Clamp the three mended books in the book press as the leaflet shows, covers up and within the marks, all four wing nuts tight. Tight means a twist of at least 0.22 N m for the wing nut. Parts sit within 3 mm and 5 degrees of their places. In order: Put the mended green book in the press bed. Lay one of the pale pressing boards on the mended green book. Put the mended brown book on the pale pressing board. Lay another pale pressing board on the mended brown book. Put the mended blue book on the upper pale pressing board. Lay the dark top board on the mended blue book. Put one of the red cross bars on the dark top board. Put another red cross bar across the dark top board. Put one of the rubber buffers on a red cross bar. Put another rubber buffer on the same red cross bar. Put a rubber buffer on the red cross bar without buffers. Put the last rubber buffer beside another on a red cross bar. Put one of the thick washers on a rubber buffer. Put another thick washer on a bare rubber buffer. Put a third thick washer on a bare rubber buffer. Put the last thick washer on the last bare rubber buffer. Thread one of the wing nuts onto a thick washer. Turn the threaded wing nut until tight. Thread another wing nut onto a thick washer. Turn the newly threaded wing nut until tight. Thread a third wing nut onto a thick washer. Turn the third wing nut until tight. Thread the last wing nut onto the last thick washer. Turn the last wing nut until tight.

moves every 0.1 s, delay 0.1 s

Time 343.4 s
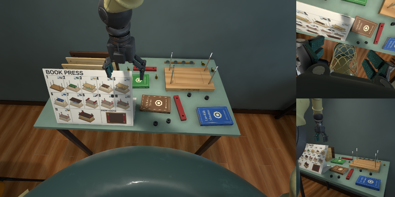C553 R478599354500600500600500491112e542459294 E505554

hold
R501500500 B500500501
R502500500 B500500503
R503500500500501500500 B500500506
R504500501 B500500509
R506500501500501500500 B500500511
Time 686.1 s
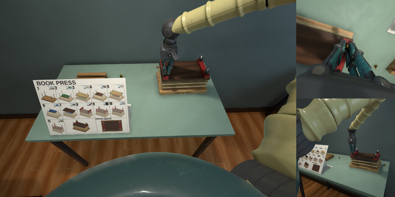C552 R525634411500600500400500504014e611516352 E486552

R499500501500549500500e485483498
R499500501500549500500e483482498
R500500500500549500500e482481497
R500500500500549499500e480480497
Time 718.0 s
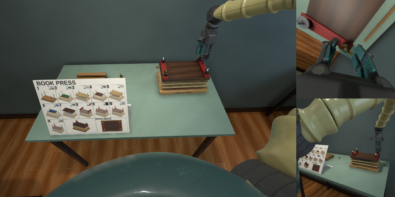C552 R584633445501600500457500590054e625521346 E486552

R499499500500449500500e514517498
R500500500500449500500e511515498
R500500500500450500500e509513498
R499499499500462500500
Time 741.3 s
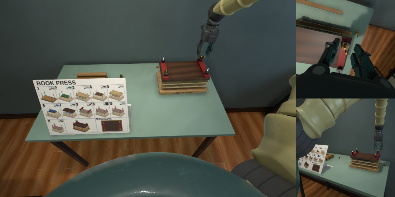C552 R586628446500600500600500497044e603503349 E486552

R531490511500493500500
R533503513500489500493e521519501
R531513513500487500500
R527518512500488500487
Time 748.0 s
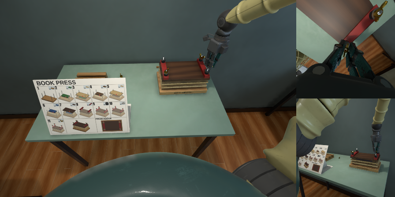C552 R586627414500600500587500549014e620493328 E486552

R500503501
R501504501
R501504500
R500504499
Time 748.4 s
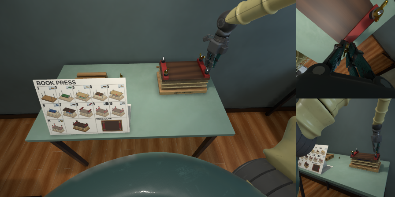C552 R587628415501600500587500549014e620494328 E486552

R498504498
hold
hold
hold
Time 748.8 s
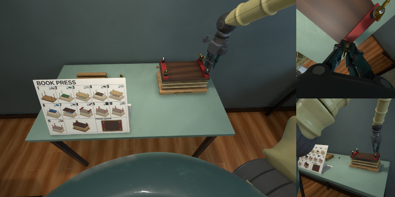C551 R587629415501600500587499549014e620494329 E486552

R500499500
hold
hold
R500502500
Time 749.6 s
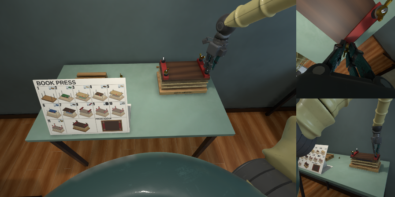C552 R587631415500600500587500549014e620495330 E486552

hold
R500500500
hold
hold
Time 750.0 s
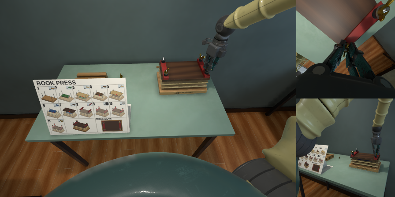C552 R586632415500600500587500549014e620496331 E486552

R500500499500508500500
R500500499500519500500
R499500500500532500500
R499500500500543500500e470484507
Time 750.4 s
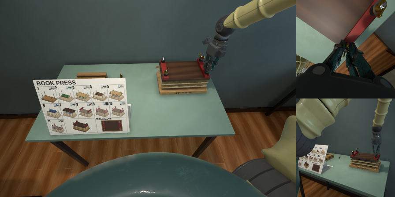C552 R586632414500600500593500537014e618494331 E486552

R499500500500547499500e466484507
R500501500500548499500
R500500500500548499500
R500501500500548499500
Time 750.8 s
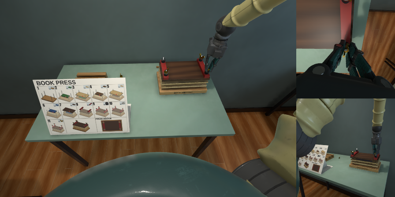C552 R586632415500600500595500468014e604487334 E486552

R500501499500549499500e462489509
R499501499500548499500
R500501499500548499500
R499500499500548499500
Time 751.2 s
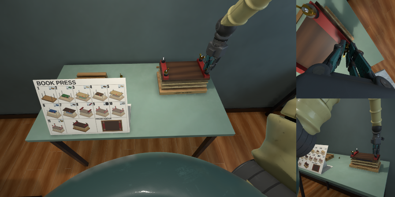C552 R586633415500600500549500413014e588482337 E486552

R499500500500548499500
R500500500500548500500e464499508
R500500500500549500500e465501508
R500500500500549499500e463502508
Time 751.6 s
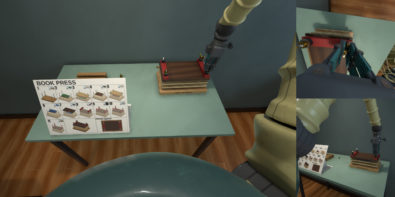C552 R586633415500600500477500403014e571481341 E486552

R499500500500548499500e462504508
R499500500500547499500
R500500500500548499500
R500500500500547499500
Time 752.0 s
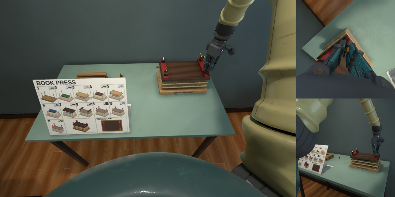C552 R586632415500600500417500444014e555482344 E486552

R500500500500536499500
R500500500500523499500
R500500500500511499500
hold
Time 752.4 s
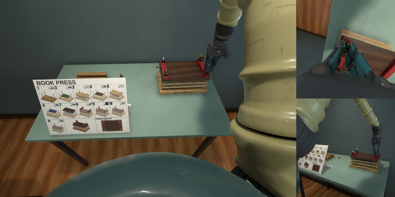C552 R586632415500600500400500496014e542485347 E486552

hold
hold
hold
R500500500500500500540
hold
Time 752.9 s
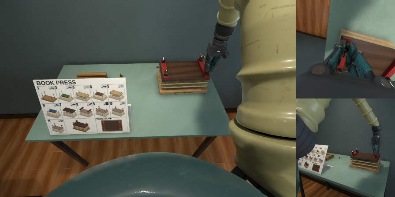C552 R587632415500600500400500499014e542486347 E486552

hold
R499500499
hold
hold
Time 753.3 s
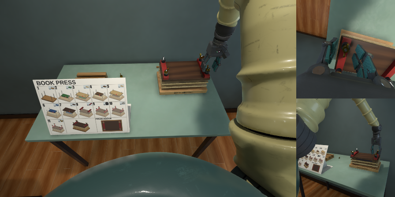C552 R586633414500600500400500499054e542486347 E486552

R500499500500496500500
R500500500500488500500
R500500500500475500500e522493496
R500500500500460500500e534491493
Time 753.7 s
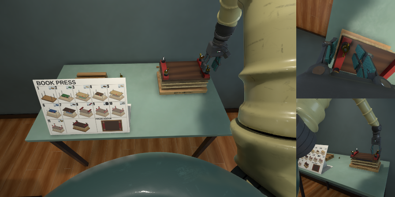C552 R587633415501600500401501485054e543485347 E486552

R500499500500451500500e538491492
R500499500500448500500e539493492
R499500500500448500500e540495492
R499500500500448500500e540498492
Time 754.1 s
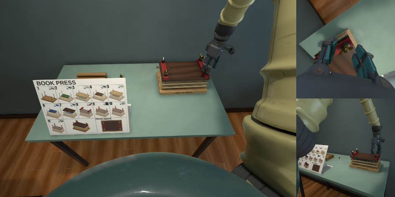C552 R586633415500600500437501422054e559482344 E486552

R500499499499449500500e539499491
R500498500499449500500e539501491
R500499500500448500500e540503491
R500499500500449500500e540504491
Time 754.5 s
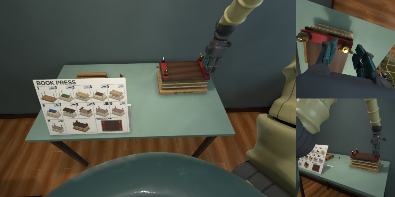C552 R586632415500600500513500401054e576481340 E486552

R499500499500449500500
R499500499500448500500
R500501499500448500500
R500500499499449500500e541514492
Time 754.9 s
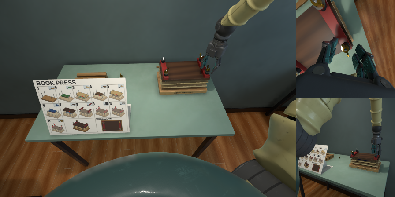C552 R586633415501600500580500440054e594484336 E486552

R499500499499449500500e542516491
R499500500500449500500e539518492
R499500500500449500500e537519492
R499500500500449500500e536521492
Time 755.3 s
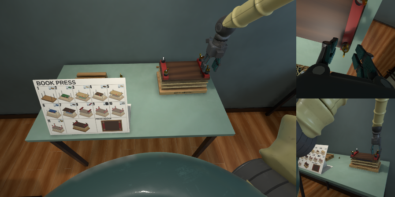C552 R586633415501600500599499516054e611491332 E486552

R500500500500449500500
R500499500500448500500
R499499500500448500500e531524493
R499500499500449500500e529525494
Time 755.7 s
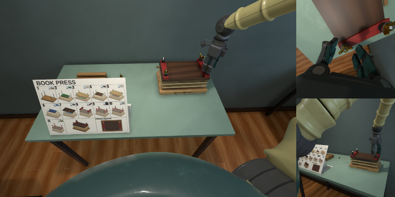C552 R586633415501600500558499581054e626500329 E486552

R500500499499448500500e525524495
R500500499499448500500e522522496
R499500499500448500500e520522496
R499499499500449500500e518520496
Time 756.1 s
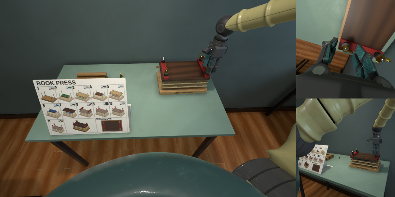C552 R587633414501600500482500598054e638511327 E486552

R499499499500449500500e516520496
R499500500500448500500e514519497
R499501499500448500500e512518497
R499500499500449500500e511516497
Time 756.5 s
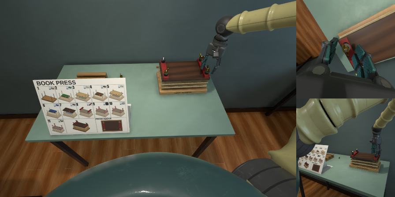C552 R587633414501600500417501555054e645519325 E486552

R500499500500456500500e509513498
R500499500500469500500e505509499
R499499500500482500500
hold
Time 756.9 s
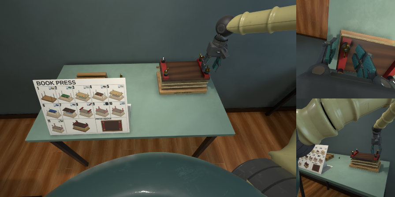C552 R587633414500600500400500501054e648525324 E486552

R499499500500499500500
hold
R500500499500500500460
R500500499500500500460
R499499500500500500460
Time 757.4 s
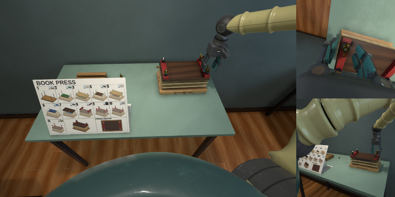C552 R587632414500600500400500498053e649525324 E486552

R499499500500500500462
hold
hold
R500500499500505500500
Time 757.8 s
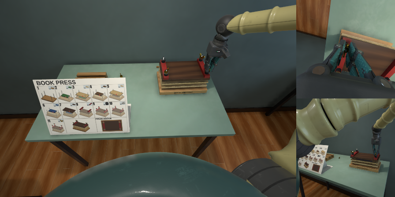C552 R587632414500600500400500498014e649525324 E486552

R500500499500513500500
R500500500500525500500
R500500500500540500500e493490502
R500500500500549500500e491487503
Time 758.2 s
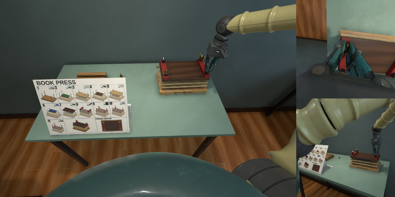C552 R586633415500600500402500518014e648523324 E486552

R500500500500552500500e488484503
R500500500500552499500e486482504
R500500500500552499500e485481504
R500500500500553500500e483479505
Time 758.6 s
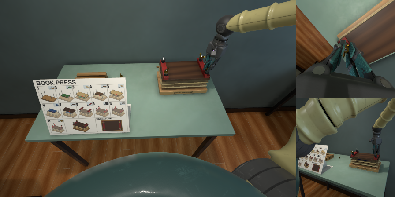C552 R586633415500600500442500581014e643517326 E486552

R500500500500552500500e480478505
R500500500500553499500e478477505
R500500500500552499500e476477505
R500500500500553499500e473476506
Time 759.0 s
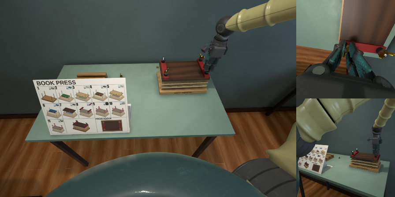C552 R586633415500600500518500598014e635508327 E486552

R500500499500552499500
R500500499500552500500
R499500499500552500500e466476508
R499500499500552499500e464478509
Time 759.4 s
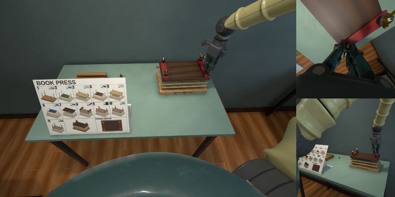C552 R586633415500600500583500555014e623498330 E486552

R499500500499552499500e462480510
R499500500499552500500e461481510
R499500500500552499500e459482509
R499499500500552499500
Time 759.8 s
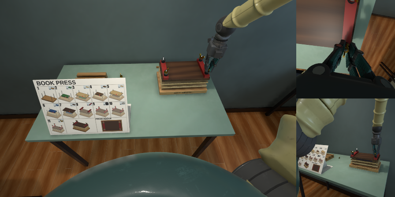C552 R586633415499600500598501479014e608489333 E486552

R499499499500552500500
R499499499500552499500
R499499499500552499500e458491509
R499499499500551499500
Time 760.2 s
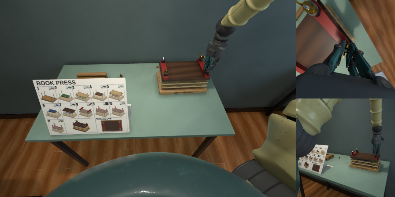C552 R586633414500600500553500415014e589483337 E486552

R500499499500551500500
R500499499500552500500
R499499499499552499500e459499509
R499499499499551499500
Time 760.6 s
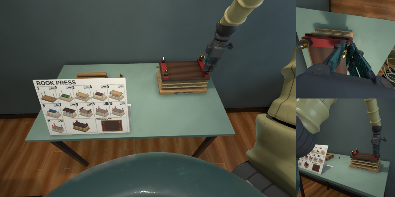C552 R586633414500600501476501403014e573481341 E486552

R499499499500552500500
R499499499500552499500
R500498499500551499500
R500498499500544499500e466507506
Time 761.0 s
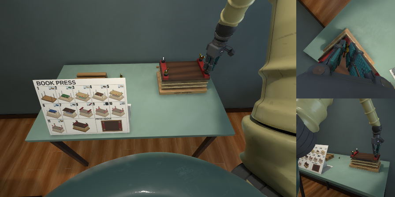C552 R586633414500600500414500450014e555482344 E486552

R500499499500531499500e477506505
R501499499500517500500e486504503
Re493502502
hold
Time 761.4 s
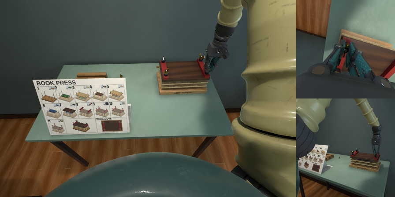C552 R586633414500600501400500497014e545485347 E486552

hold
hold
R500499499500500499540
hold
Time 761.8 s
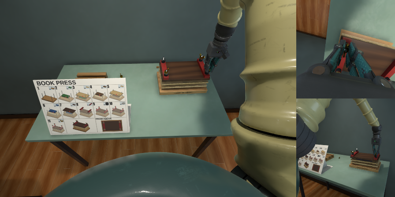C552 R587633414500600501400500498014e544485347 E486552

hold
hold
hold
hold
R500500500500495500500
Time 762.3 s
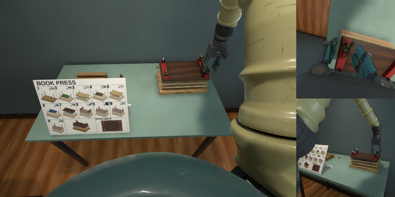C552 R587633414501600501400501498054e544485347 E486552

R500500499500488500500
R500500499499475500500
R499499500499460500500e533493493
R500499500500451500500
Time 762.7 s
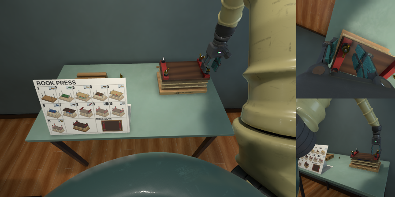C552 R587633414501600500403501477054e548484346 E486552

R500499499500448501500
R499499500500448500500
R499500501500449500500
R499500501500448500500e542500492
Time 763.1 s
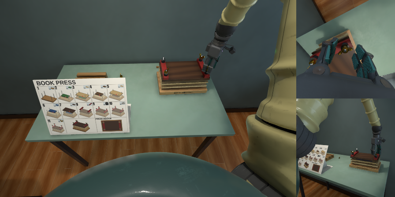C552 R586633414501600500446501416054e565481342 E486552

R500500500500449500500e543502492
R500500500500449500500
R499500500499448500500
R499499500499449500500
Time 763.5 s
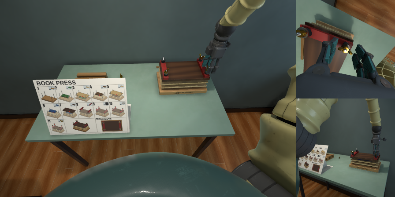C552 R586633415500600501524500403054e582482339 E486552

R499499500500449500500e542510490
R500499499500448500500
R500500499500449500500
R499500500500449500500
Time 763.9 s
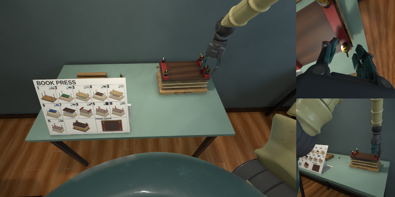C552 R586633415501600500586499449054e600486335 E486552

R499500499500448500500e540519492
R500500499500448500500e541522491
R500500499499449500500e536522493
R499500500499449500500e533523493
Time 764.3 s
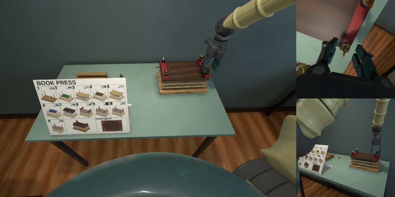C552 R586633414500600500597499526054e617494331 E486552

R499499500500448500500e531523493
R499499499500448500500e529523493
R500499499500449500500e525522494
R499500500500448500500e523523495
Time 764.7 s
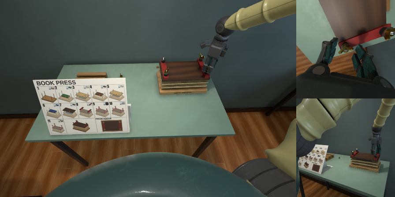C552 R586633414500600500549500587054e631504328 E486552

R499500500500448500500e521522496
R499500500500448500500e519521496
R499500499500448500500e517521496
R500500499500448500500e516520496
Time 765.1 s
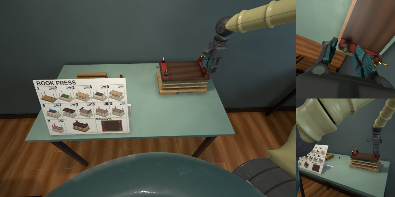C552 R586633414500600500471500596054e640514326 E486552

R500499500500449500500e514518497
R499499500500449500500e511517498
R500500500500448500500e510517498
R500500500500456500500e508514499
